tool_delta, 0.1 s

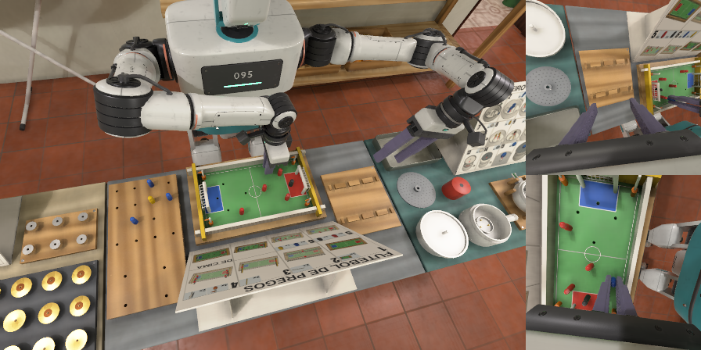R 75 714 395, 0 100 0, -23 0 97, 12. L 401 608 385, -33 94 -8, -92 -34 -22, 76. Base. Camera 747, 7 89 46, 100 -8 0

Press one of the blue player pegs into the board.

R500500503500500500488
